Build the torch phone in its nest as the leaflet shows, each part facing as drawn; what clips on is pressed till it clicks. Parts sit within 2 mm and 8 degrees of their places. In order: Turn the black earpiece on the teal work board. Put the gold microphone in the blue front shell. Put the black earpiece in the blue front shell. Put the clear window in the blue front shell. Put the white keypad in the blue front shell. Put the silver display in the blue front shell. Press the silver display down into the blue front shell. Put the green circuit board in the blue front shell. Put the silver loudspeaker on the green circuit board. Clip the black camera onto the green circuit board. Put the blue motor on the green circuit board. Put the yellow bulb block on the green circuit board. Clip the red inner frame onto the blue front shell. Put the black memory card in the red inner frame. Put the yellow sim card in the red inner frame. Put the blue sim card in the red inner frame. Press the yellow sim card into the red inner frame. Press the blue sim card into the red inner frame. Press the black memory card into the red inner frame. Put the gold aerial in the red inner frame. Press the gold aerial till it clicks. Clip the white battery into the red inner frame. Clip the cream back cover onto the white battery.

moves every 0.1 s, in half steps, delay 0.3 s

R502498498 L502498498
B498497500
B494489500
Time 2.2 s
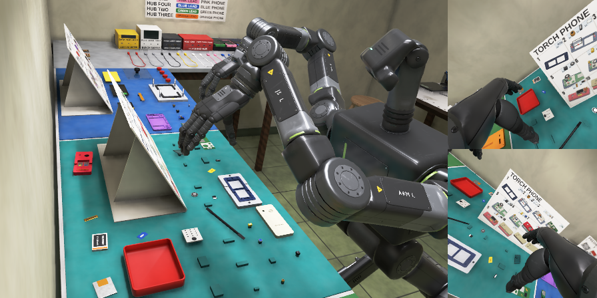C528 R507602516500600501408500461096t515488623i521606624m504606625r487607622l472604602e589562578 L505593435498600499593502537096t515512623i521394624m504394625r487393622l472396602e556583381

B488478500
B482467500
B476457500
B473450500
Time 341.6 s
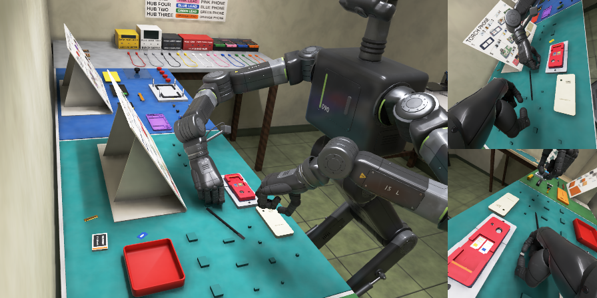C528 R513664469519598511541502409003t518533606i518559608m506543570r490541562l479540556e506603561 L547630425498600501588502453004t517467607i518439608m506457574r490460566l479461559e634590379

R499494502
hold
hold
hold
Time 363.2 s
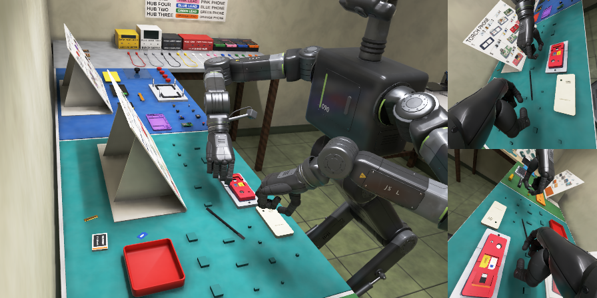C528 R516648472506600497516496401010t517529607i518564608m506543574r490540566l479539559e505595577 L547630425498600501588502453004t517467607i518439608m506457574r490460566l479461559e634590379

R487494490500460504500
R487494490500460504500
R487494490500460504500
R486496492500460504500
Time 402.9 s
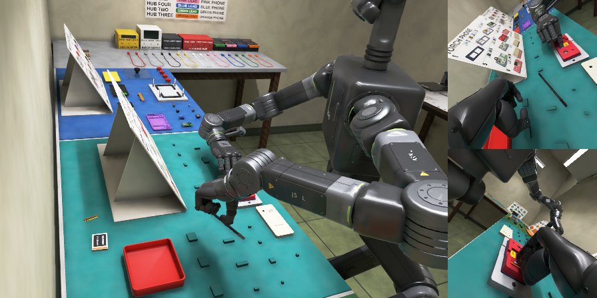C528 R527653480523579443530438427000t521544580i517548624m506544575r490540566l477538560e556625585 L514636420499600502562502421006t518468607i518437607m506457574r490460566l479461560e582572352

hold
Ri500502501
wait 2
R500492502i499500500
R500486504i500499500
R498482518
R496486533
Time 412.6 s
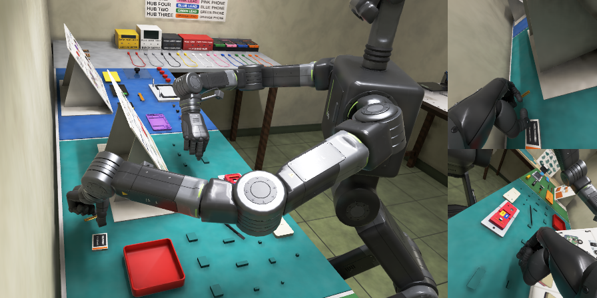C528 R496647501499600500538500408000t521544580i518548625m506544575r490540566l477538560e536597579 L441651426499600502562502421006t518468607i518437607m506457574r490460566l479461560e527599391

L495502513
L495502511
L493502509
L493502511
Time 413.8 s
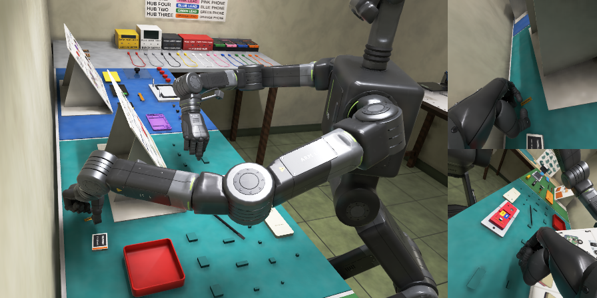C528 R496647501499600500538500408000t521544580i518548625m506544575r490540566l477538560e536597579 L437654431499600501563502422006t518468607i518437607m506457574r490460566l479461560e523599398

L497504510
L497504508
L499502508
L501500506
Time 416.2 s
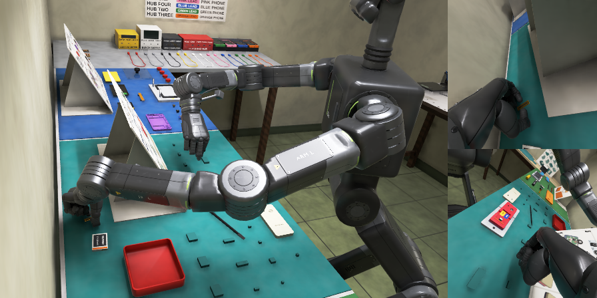C528 R496647501499600500538500408000t521544580i518548625m506544575r490540566l477538560e536597579 L435659434499600501563502422006t518468606i518437607m506457574r490460566l479461560e521601404

hold
L504498502
L504500502
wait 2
L502500502t500495500i500504500
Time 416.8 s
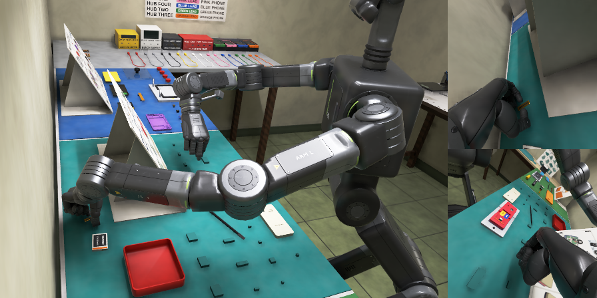C528 R496647501499600500538500408000t521544580i518548625m506544575r490540566l477538560e536597579 L435658434499600501563502422006t518469607i518438608m506457574r490460566l479461560e521601404

Li501505500
hold
Li501505500
Li500505500
Lt500499499
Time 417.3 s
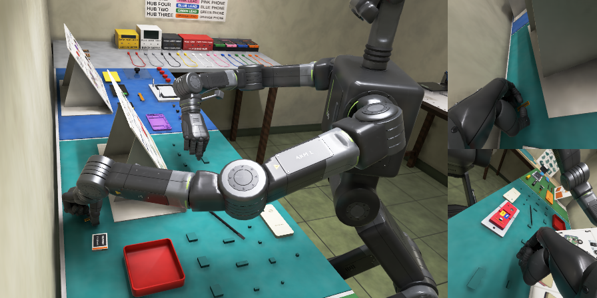C528 R496647501499600500538500408000t521544580i518548625m506544575r490540566l477538560e536597579 L435658434499600501563502422001t518465607i518441608m506457574r490460566l479461560e521601404

Lt500502499i499500500
Lt500499498i500502498m500500499r500500499l500500499
Lm500500497r500500497l500500497
Lt500497499i500503499
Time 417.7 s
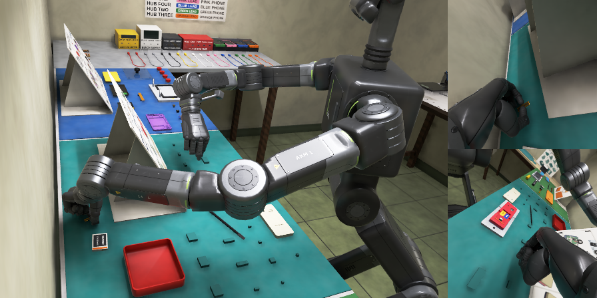C528 R496647501499600500538500408000t521544580i518548625m506544575r490540566l477538560e536597579 L435658434499600502563502422000t518464607i519444608m506457574r490460566l479461560e521601404

Lm500500497r500500497
Lm500500497r500500497l500500498
Lm500500497l500499498
L502498502m500500497r500499498
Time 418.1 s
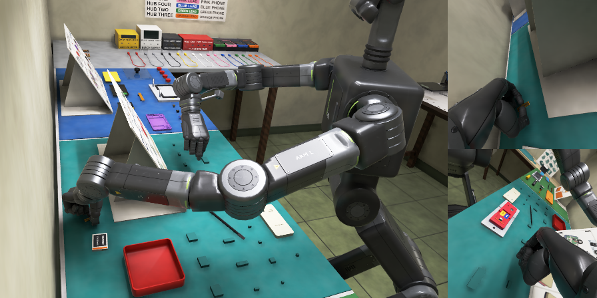C528 R496647501499600500538500408000t521544580i518548625m506544575r490540566l477538560e536597579 L435659434499600501563502422000t517464606i519444607m506457572r490460563l479461557e521601404

L502496500
L504496500m500499498r499499499l500499499
L504494500
L502492502
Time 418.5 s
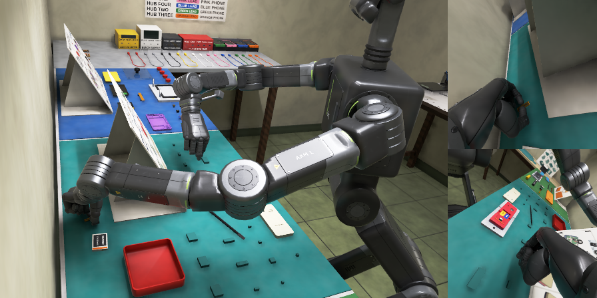C528 R496647501499600500538500408000t521544580i518548625m506544575r490540566l477538560e536597579 L435658434499600501563502422000t517464606i519444607m507456569r490460560l479460555e521601404

L502488502
L502484502
L504480502
L506480499
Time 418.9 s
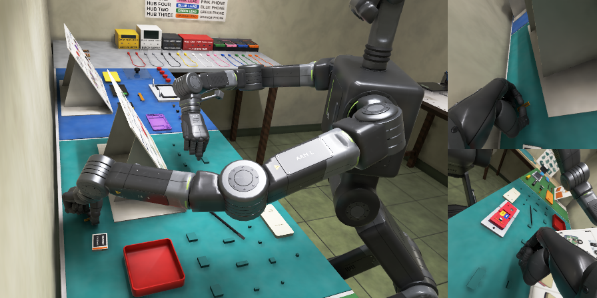C528 R496647501499600500538500408000t521544580i518548625m506544575r490540566l477538560e536597579 L435658434499600501563502422000t517464606i519444608m507455567r490459560l478459554e521601403

L506484499
hold
hold
hold
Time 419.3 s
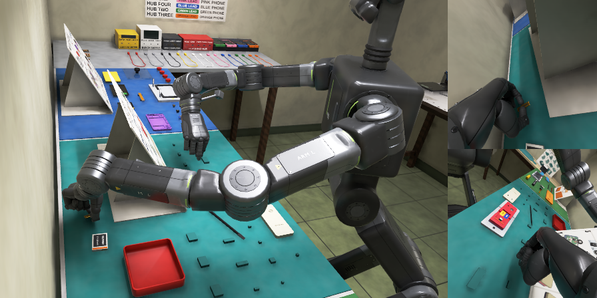C528 R496647501499600500538500408000t521544580i518548625m506544575r490540566l477538560e536597579 L435655433499600501563501422000t517464606i519444608m507455567r490459560l478459554e522600402

L506494497
L511490491
L516488482
L518488478
L521486471
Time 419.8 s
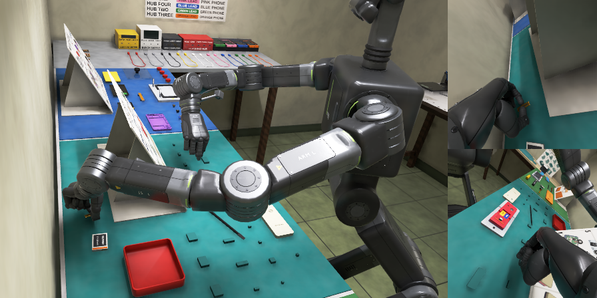C528 R496647501499600500538500408000t521544580i518548625m506544575r490540566l477538560e536597579 L436654433499600501563502422000t517464606i519444608m507455567r490459560l478459554e522600401

L526484465
L531480458
L535478454502500500500
L539480453
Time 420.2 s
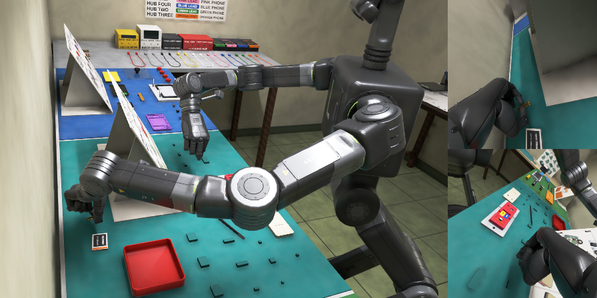C528 R496647501499600500538500408000t521544580i518548625m506544575r490540566l477538560e536597579 L439652428499600501563502422000t517464606i519444608m507455567r490459560l478459554e525600395

L541482457
L546484462500502500500
L551486468
L556490479e545488452
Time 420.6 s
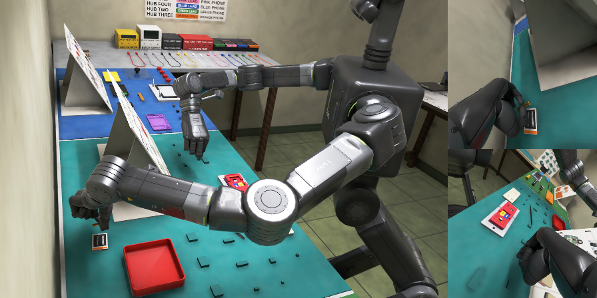C528 R496647501499600500538500408000t521544580i518548625m506544575r490540566l477538560e536597579 L446649418499600502563502422000t517464606i519444608m507455567r490459560l478459554e531599386

L557492491
L561496503500502500500
L560496515
L561496521
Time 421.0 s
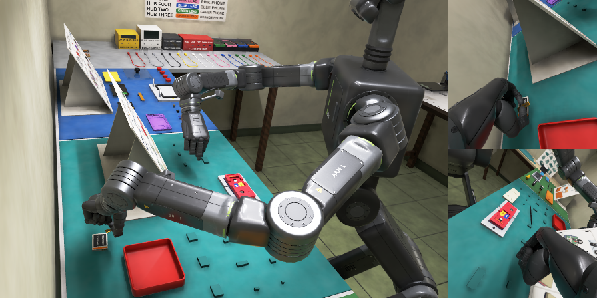C528 R496647501499600500538500408000t521544580i518548625m506544575r490540566l477538560e536597579 L456647413498600502562502422000t517464606i519444608m507455567r490459560l478459554e540598376

L561496523500502500500
L563498525500504498500
L561498525502504498500
L561498525
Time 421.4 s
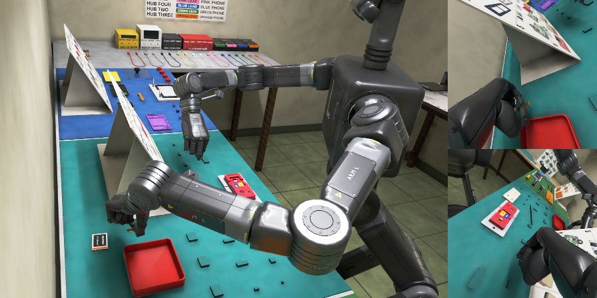C528 R496647501499600500538500408000t521544580i518548625m506544575r490540566l477538560e536597579 L468646415498600502562503421000t517464606i519444608m507455567r490459560l478459554e549596368

L561498525500502500500
L561496525500504500500
L562496527
L560498527500504500500
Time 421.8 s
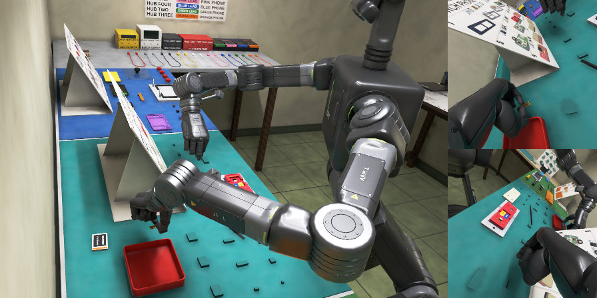C528 R496647501500600500538500408000t521544580i518548625m506544575r490540566l477538560e536597579 L480646419499600502560503420000t517464606i519444608m507455567r490459560l478459554e556594363

L558498531
L554498534500504500500
L549498537500506500500
L547498539500506498500
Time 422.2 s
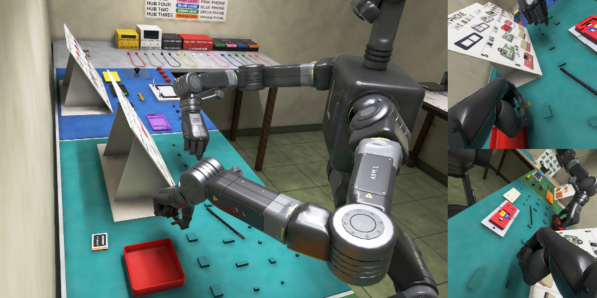C528 R496647501499600500538500408000t521544580i518548625m506544575r490540566l477538560e536597579 L491646424498600502558503419000t517464606i519444608m507455567r490459560l478459554e562590359

L547498543500506498500
L548498545500506500500
L548498547500506500500
L544498549500506500500
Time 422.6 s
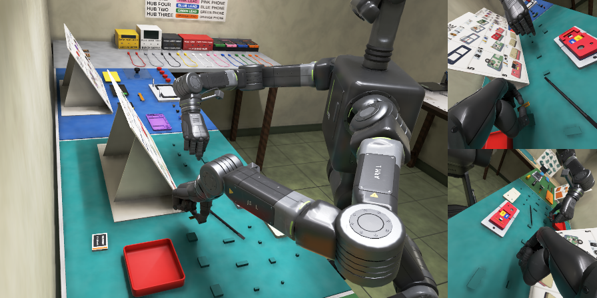C528 R496647501499600500538500408000t521544580i518548625m506544575r490540566l477538560e536597579 L501646431499600502555502417000t517464606i519444608m507455567r490459560l478459554e565589358

L538498552502506500500
L535500556502506500500e477518513
L531500559500506500500
L529498559500506500500
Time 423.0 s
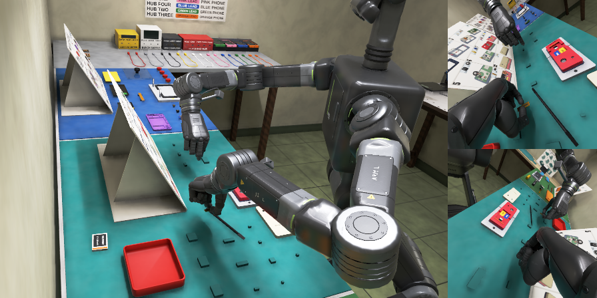C528 R496647501499600500538500408000t521544580i518548625m506544575r490540566l477538560e536597579 L510646441499600502552502414000t517464606i519444608m507455567r490459560l478459554e564590359

L529498559500506500500
L531498559500506500500
L531500559500506500500
L533498559500506500500
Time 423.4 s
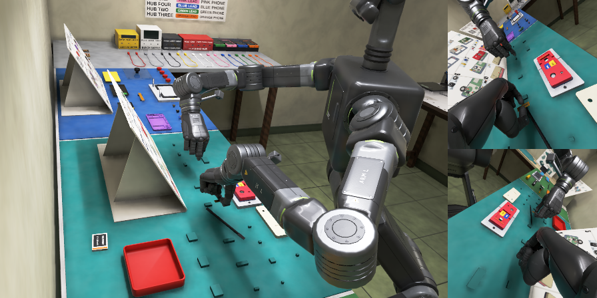C528 R496647501499600500538500408000t521544580i518548625m506544575r490540566l477538560e536597579 L516647452499600503548503412000t517464606i519444608m507455567r490459560l478459554e559595362

L531498557500506502500
L531498559500506502500
L529498559500506500500
L525500559500506500500
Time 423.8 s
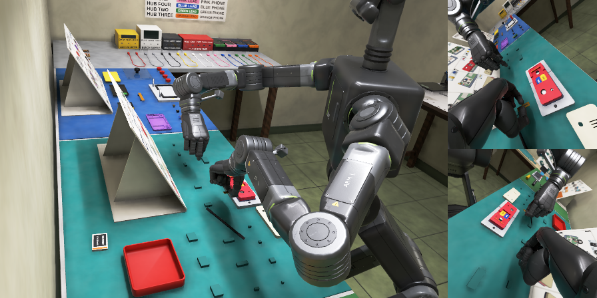C528 R496647501499600500538500408000t521544580i518548625m506544575r490540566l477538560e536597579 L522647463499600503545503411000t517464606i519444608m507455567r490459560l478459554e552603368

L519500560500506500500
L511502561500506500500
L501502560
L495504557
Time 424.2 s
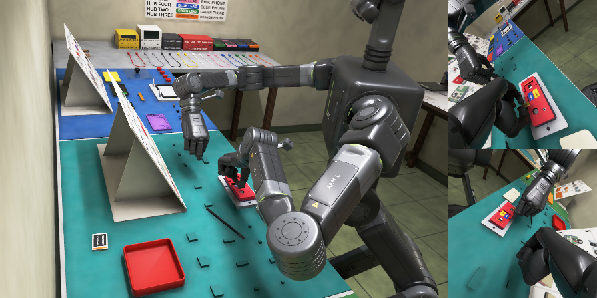C528 R496647501499600500538500408000t521544580i518548625m506544575r490540566l477538560e536597579 L526647473499600503541503409000t517464606i519444608m507455567r490459560l478459554e545610377

L492504551500502500500
L491502541500504502500
L492502533
L495502525
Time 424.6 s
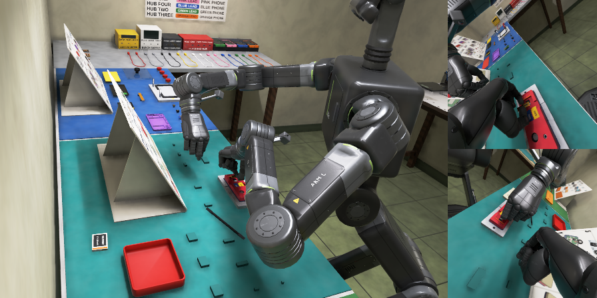C528 R496647501499600500538500408000t521544580i518548625m506544575r490540566l477538560e536597579 L526648486500600503539503408000t517464606i519444608m507455567r490459560l478459554e538616389

L498500518500500500500
L499498510
hold
hold
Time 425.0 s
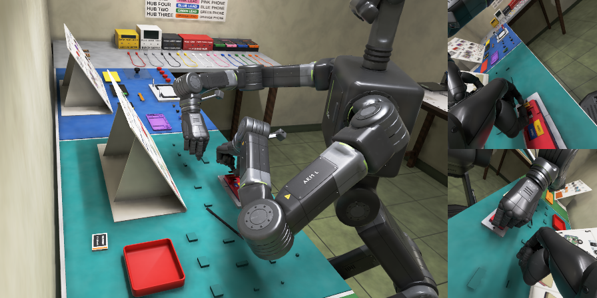C528 R496647501499600500538500408000t521544580i518548625m506544575r490540566l477538560e536597579 L525649492499600503537503407000t517464606i519444608m507455567r490459560l478459554e535619397

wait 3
L502500500
hold
hold
L502498498
hold
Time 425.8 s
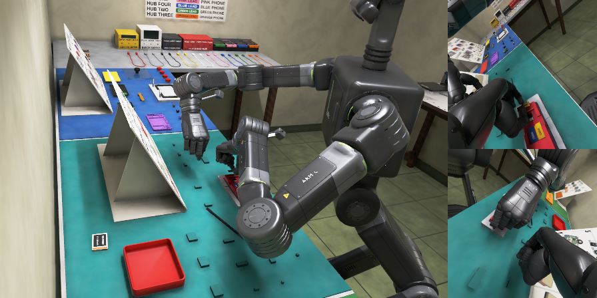C528 R496647501499600500538500408000t521544580i518548625m506544575r490540566l477538560e536597579 L524649493499600503537503407000t517464606i519444608m507455567r490459560l478459554e534619398

hold
L502500500
L502504500500498500500
L502506500
L502508500
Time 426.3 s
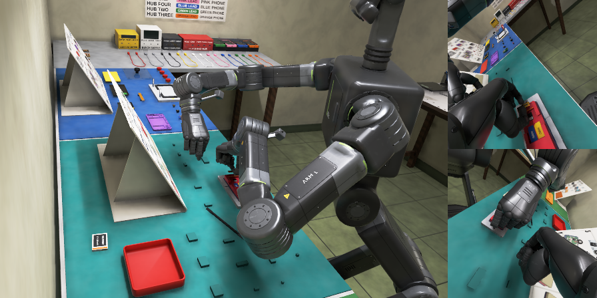C528 R496647501499600500538500408000t521544580i518548625m506544575r490540566l477538560e536597579 L524649493499600503537503407000t517464606i519444608m507455567r490459560l478459554e534619397

L502508500
L502506500
hold
L500500500t502497499i501504498r500499499
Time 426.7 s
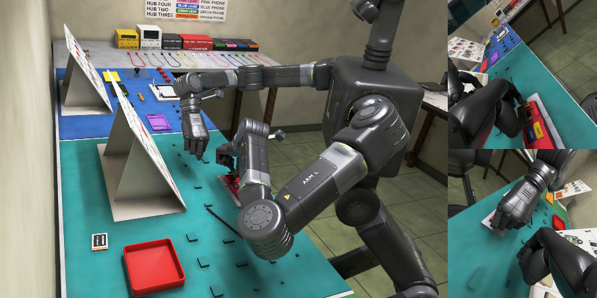C528 R496647501499600500538500408000t521544580i518548625m506544575r490540566l477538560e536597579 L524650493499600503538503408000t517464606i519444608m507455567r490459560l478459554e535620397

hold
hold
hold
L502498502
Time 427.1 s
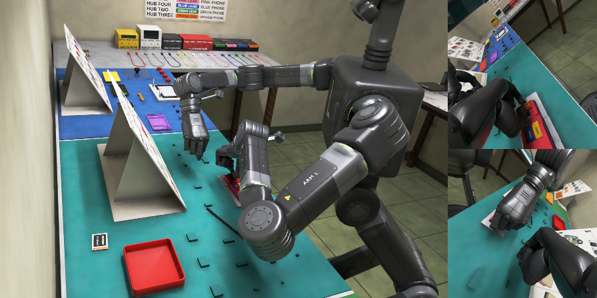C528 R496647501499600500538500408000t521544580i518548625m506544575r490540566l477538560e536597579 L524651493499600503538503408000t517464606i519445608m507455567r490459560l478459554e535620397

L502500502
L502502502
hold
L502500502
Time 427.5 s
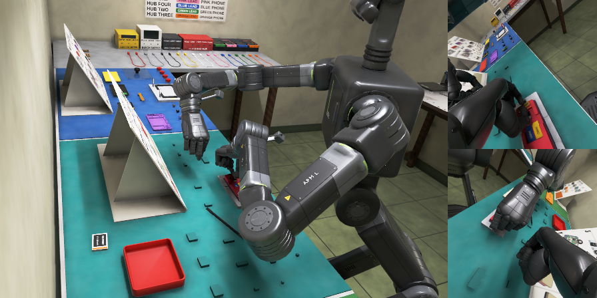C528 R496647501499600500538500408000t521544580i518548625m506544575r490540566l477538560e536597579 L524652493499600503538503408000t519465607i519445607m507455567r490458559l478459554e535620397

L502500502
hold
L502500500
hold
L502498500
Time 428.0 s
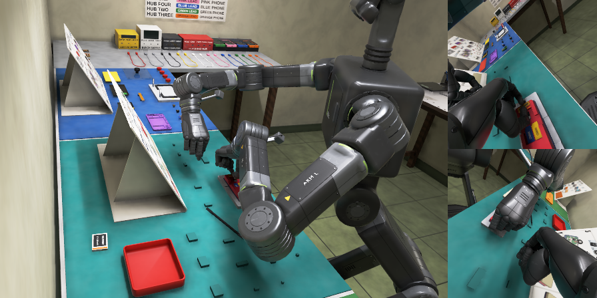C528 R496647501499600500538500408000t521544580i518548625m506544575r490540566l477538560e536597579 L524652493499600503538503408000t519465607i519445607m507455567r490458559l478459554e536620397

Lt500496498i500502499
hold
hold
hold
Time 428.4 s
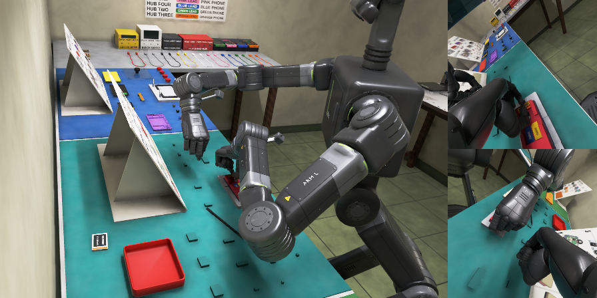C528 R496647501499600500538500408000t521544580i518548625m506544575r490540566l477538560e536597579 L524652493499600503538503408000t519465607i519445607m507455567r490458559l478459554e536620397

hold
hold
hold
L500496500500508500500
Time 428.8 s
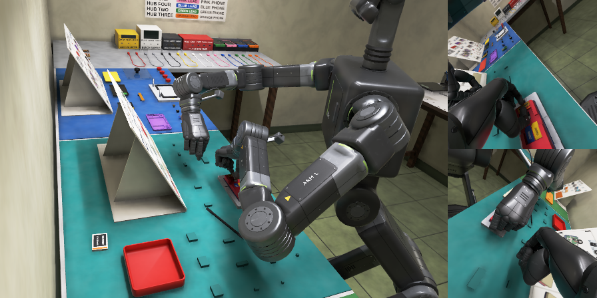C528 R496647501499600500538500408000t521544580i518548625m506544575r490540566l477538560e536597579 L524652493499600503538503408000t518465607i519445608m507455567r490458559l478459554e536620397

L500496500500514500500
L500498500500512500500
hold
L502498502
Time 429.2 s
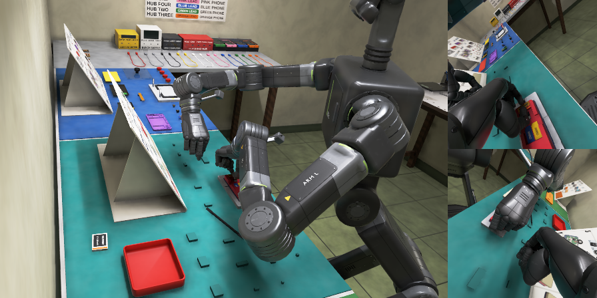C528 R496647501499600500538500408000t521544580i518548625m506544575r490540566l477538560e536597579 L524652493499600503536503407000t518465607i519445608m507455567r490458559l478459554e535620397

hold
hold
Lt500498499i500501500
Lt500499500i500501500
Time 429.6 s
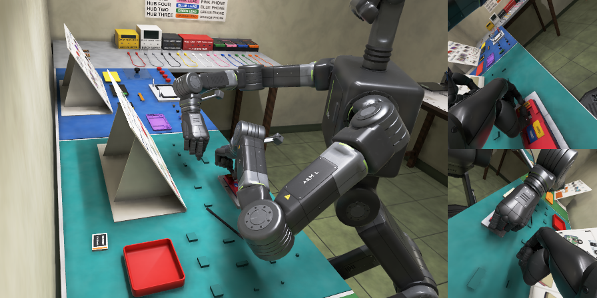C528 R496647501499600500538500408000t521544580i518548625m506544575r490540566l477538560e536597579 L524652493500600503531503405000t518465607i519445608m507455567r490458559l478459554e535619397

Lt500501500i500499500
Lt500502500i500498500
Lt500502500
Lt500501500i500497500m500501503r500500502l500500502
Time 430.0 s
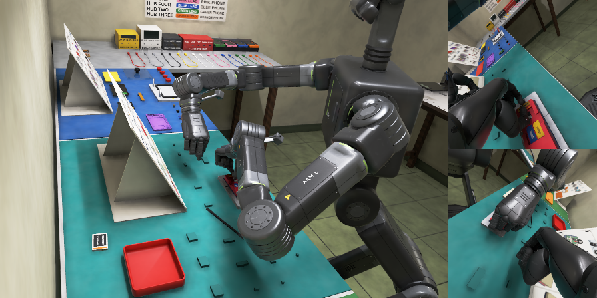C528 R496647501499600500538500408000t521544580i518548625m506544575r490540566l477538560e536597579 L524652493500600503532503405000t518465607i519445608m507455567r490458559l478459554e535619397

L502498500t500499500m500501505r500502503
Li499498500m500500505r500502504
Lt499499500m500500504r500501504l500500502
Lm500500503r500500504
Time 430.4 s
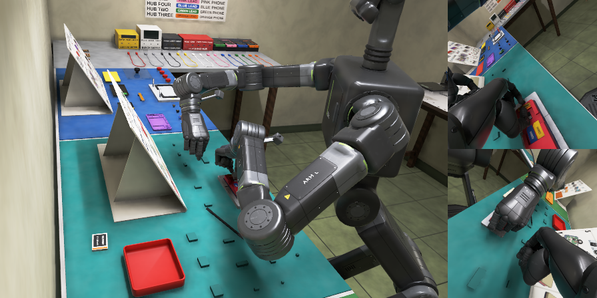C528 R496647501499600500538500408000t521544580i518548625m506544575r490540566l477538560e536597579 L524652493500600503532503405002t518467607i519442608m507456568r490458560l478459555e535619397

Lr500500502
Lr500500502l500501501
hold
Lt500498500i500501500l501502502
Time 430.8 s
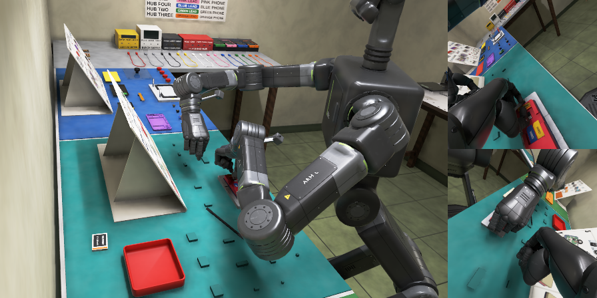C528 R496647501499600500538500408000t521544580i518548625m506544575r490540566l477538560e536597579 L524652493500600503531503405002t517465607i518441608m507457573r490460565l478459557e535619397

L502500500500496500500t500498499i500502499r500500499l501501501
L502500498500492500500t500499500i500501500r501500500l501501501
Lt500499499i500502499r500500499
L502498500500496500500t500498499i500502499m500500497r500500497l500500498
L502498500498494500500
L502498500498490500500t500501501i500499501m500500501r500500501l500500501
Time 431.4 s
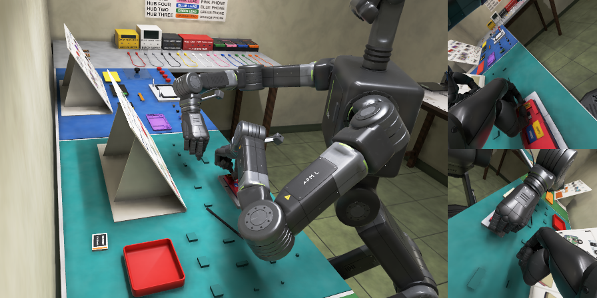C528 R496647501499600500538500408000t521544580i518548625m506544575r490540566l477538560e536597579 L524652493500600503534503406000t517464606i518442607m507457574r490460566l479461559e535620397

L502498500500488502500t500501501r500500502l500500502
L502498502500488502500
L502498500500492500500r500500501
hold
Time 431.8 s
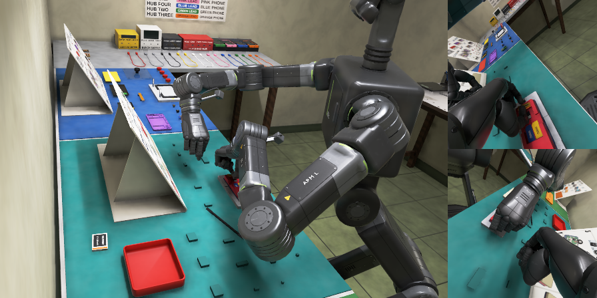C528 R496647501499600500538500408000t521544580i518548625m506544575r490540566l477538560e536597579 L524652493500600502538502408000t517463605i519444607m507457572r490460563l479461557e535620397

hold
hold
hold
L502498502500496500500
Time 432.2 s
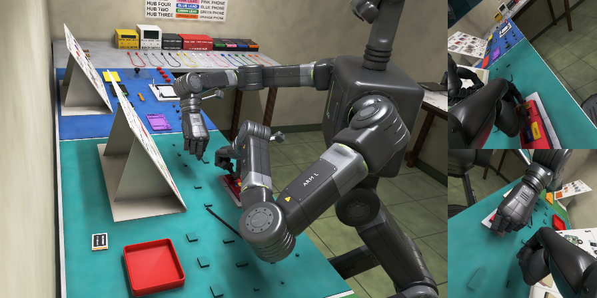C528 R496647501499600500538500408000t521544580i518548625m506544575r490540566l477538560e536597579 L524652493499600502543502410000t517464606i519442608m507457574r490460566l479461559e536621398

L502498502500490500500
L502498500500488500500
L502498500500488500500
L502498500500488502500
L502498500500488502500
